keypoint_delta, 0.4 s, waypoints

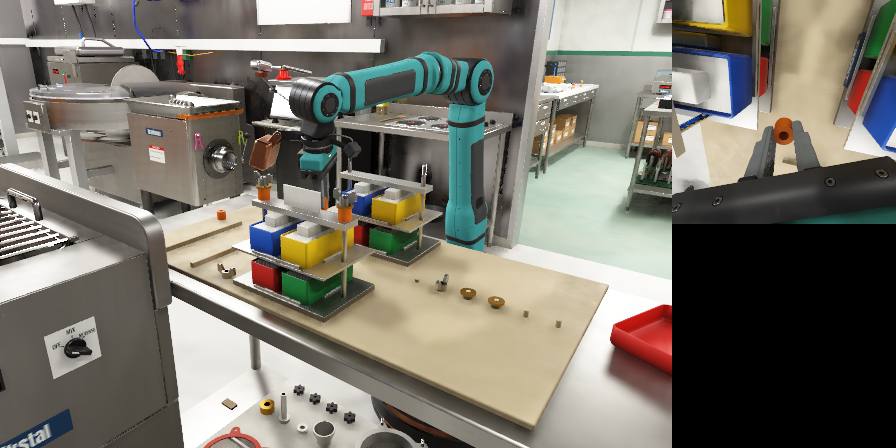R -29 324 1047, 6 98 18, -29 19 -94, 21. Base. Camera 465, 0 34 94, 100 -1 0

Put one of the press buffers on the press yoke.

R511412534493506474505497514
